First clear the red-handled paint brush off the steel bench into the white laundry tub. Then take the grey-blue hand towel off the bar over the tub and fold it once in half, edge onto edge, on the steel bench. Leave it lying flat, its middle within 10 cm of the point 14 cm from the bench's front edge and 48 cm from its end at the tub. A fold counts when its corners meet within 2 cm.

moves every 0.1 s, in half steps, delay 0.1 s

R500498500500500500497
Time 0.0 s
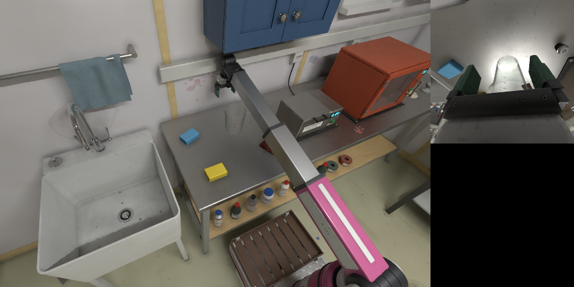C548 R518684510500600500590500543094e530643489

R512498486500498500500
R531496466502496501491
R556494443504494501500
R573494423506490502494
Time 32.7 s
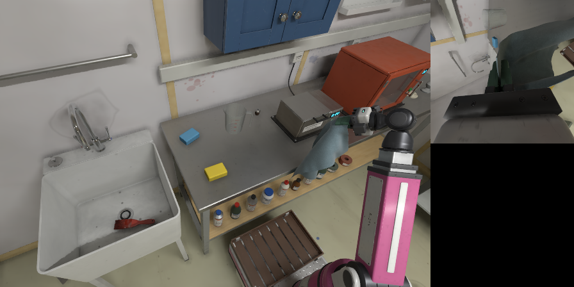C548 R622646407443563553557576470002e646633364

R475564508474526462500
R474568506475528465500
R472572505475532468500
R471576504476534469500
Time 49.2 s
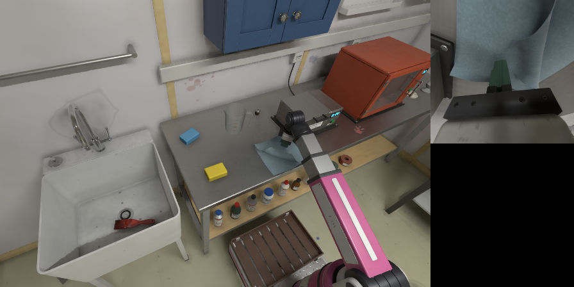C548 R596719439500600500454500411000e603677416

R477512459
R475504458
R474498457
R475498458
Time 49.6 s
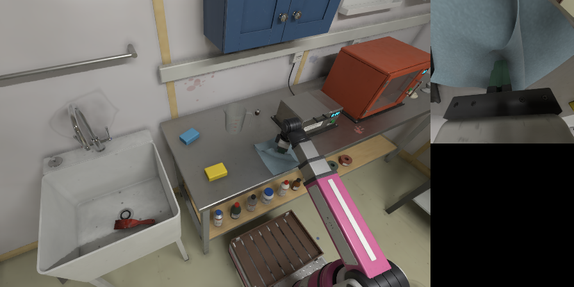C548 R591720430500600500454500411000e599679407

R477496456
R477496456
R474492457
R472486455
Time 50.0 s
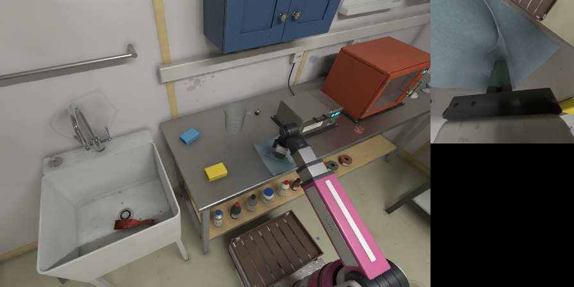C548 R586720421500600500454500411000e595678398

R472478453
R472472453502500501500
R469466453
R465460452502498501500
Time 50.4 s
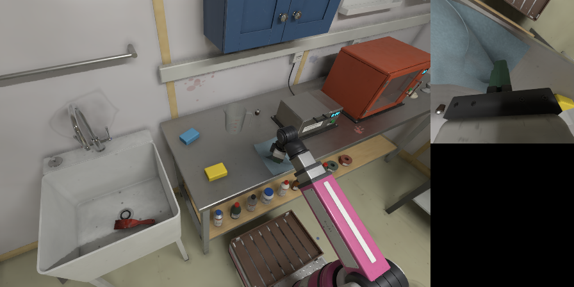C548 R580714410500600501454501411000e591674389

R459450452506494502500
R452442454510490503500
R447436457512486505500
R446434459512486505500
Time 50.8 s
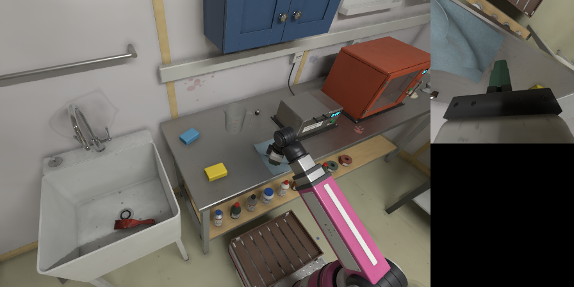C548 R570703400498600507460506409000e584665377

R453440465509488505500
R464454475507490504500
R479476487
R493492496502498501500
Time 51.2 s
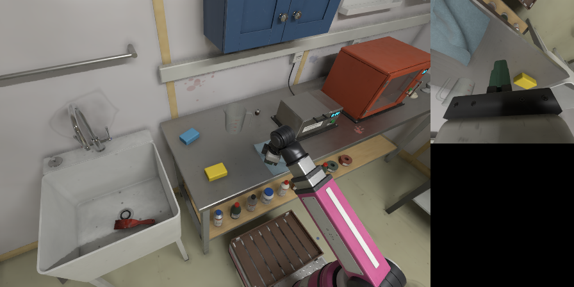C548 R562693394495599513466511406000e578657370

hold
hold
hold
R517504523497502500500
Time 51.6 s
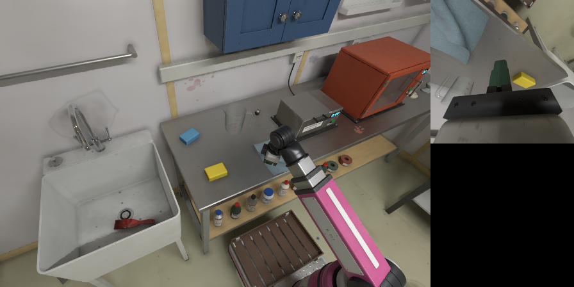C548 R562693394494599513466510406000e578657370

R536512547494504498500
R554520569493504496500
R562524582493506496500
R566526585493506496500
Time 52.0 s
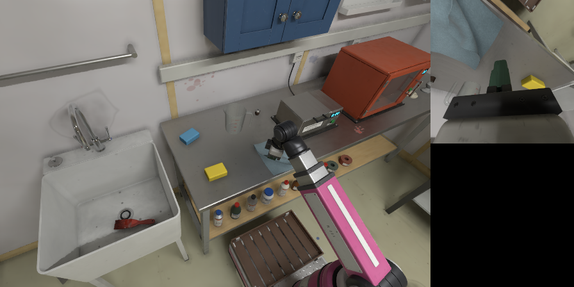C548 R572697407496600508463506407000e586660384

R565526584493506496500
R559528582493504496500
R553530579494504498500
R546534573497502497500
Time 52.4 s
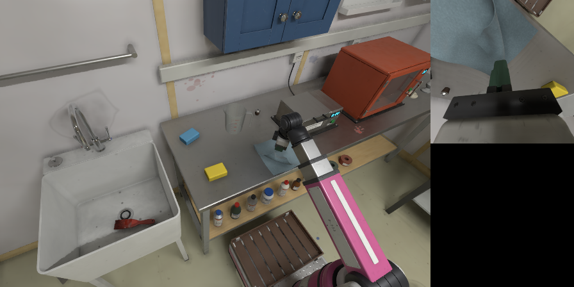C548 R585704425498600503460502408000e595664402

R541536569497500497500
R536538565497500497500
R533538557
R518542531498500499500
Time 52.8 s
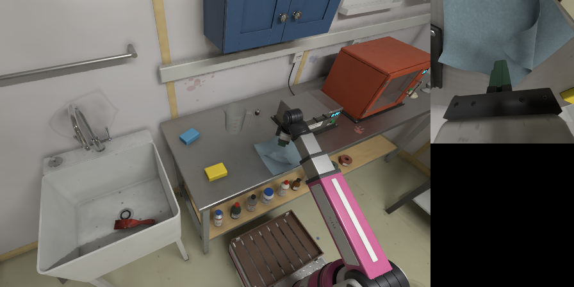C548 R593712438500600500460500409000e601671415

R503546503
R493542481
R488532471
R483516464
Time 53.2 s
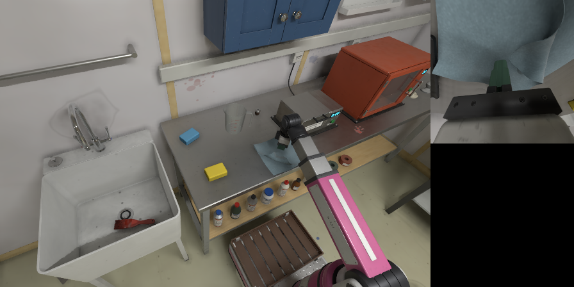C548 R592721436500600500460500408000e600679413

R481504460
R481498458
R481498458
R481498458
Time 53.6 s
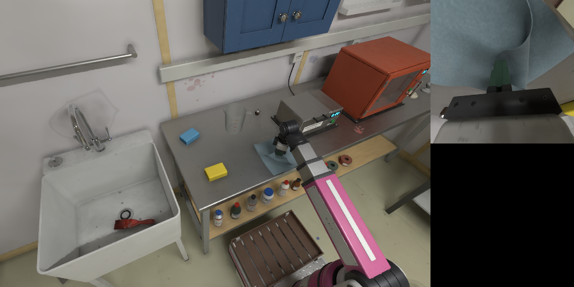C548 R588722427500600500460500408000e597680404

R481500458
R480500459
R480498459
R481498458
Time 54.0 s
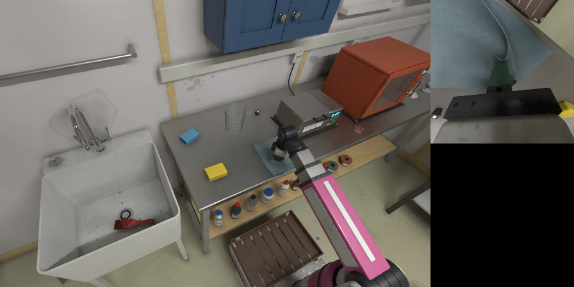C548 R584722418500600500460500408000e594680396

R481500458
R481500458
R481496458
R481490458
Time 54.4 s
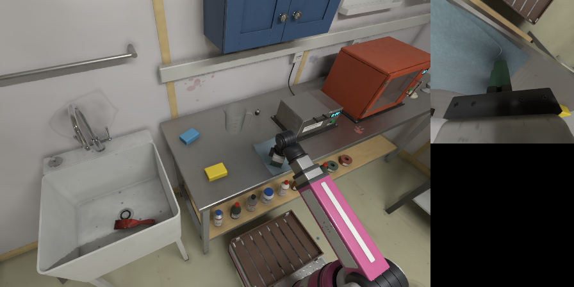C548 R580722409500600500460500408000e591680387

R479480456
R477470456
R475460458502500501500
R466444466506496502500
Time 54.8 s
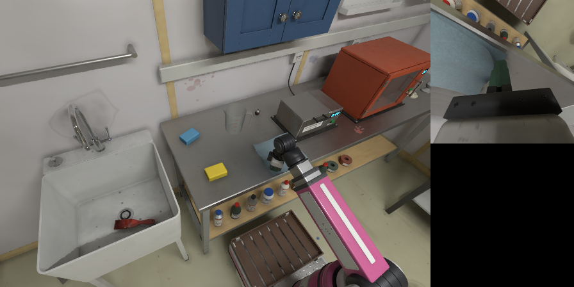C548 R575716400500600501460501408000e588676379

R455432475507494504500
R445422485510494503500
R442420490512494505500
R450430494512494505500
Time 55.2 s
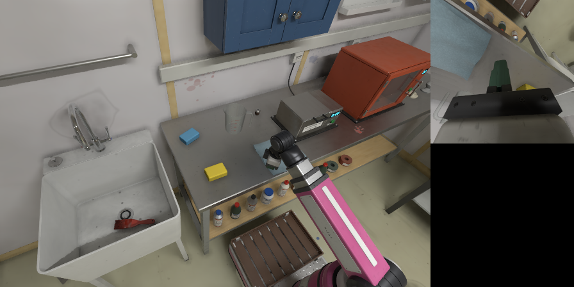C548 R565700395497600508464507407000e579663373

R462446499509494505500
R479470500
R493488502
hold
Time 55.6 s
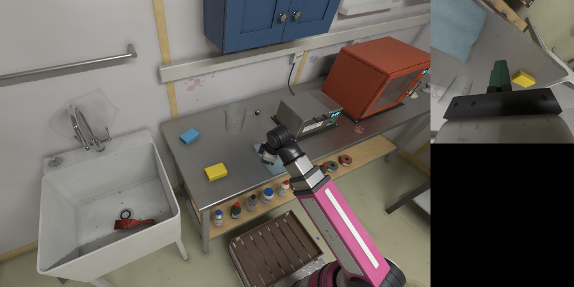C548 R559693395495599512466510406000e576657371

hold
R486486498503498500530
R473474495506496500540
R463466494507494498540
R461464493507494498540
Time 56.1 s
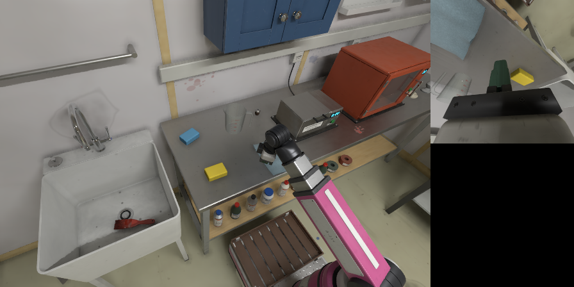C548 R556690394495599515468512406021e571653369

R463464494507496498540
R470470495506496500540
R481484497503498500519
hold
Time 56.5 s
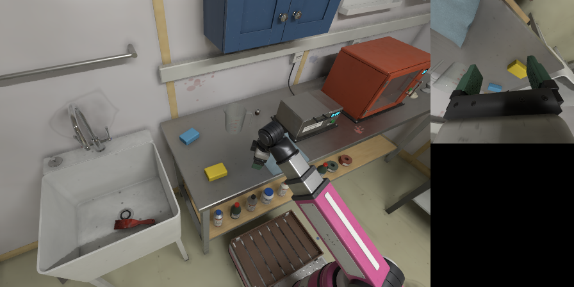C548 R548683392495598519471517406094e565648367

hold
R502498501
hold
hold
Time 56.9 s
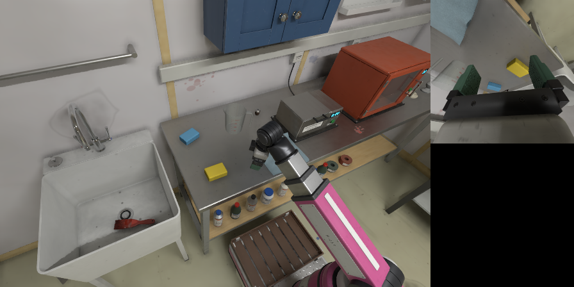C548 R548683392496598519471517406094e565648367

hold
hold
hold
hold
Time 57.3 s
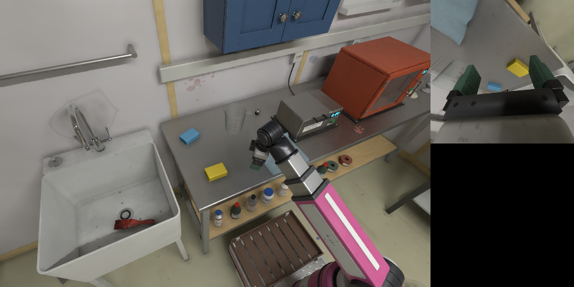C548 R548683392496598519471517406094e565648367

done
